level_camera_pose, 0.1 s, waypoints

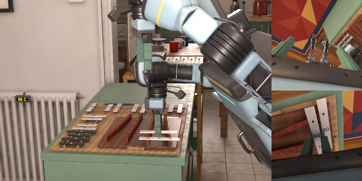R 65 529 1513, 0 100 1, -15 1 -99, 19. L 16 235 1239, 0 100 0, -15 0 99, 110. Base. Camera 600, -1 25 97, 100 3 0
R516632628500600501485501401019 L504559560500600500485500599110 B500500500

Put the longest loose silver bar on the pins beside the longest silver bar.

R516634628500600500483500401000
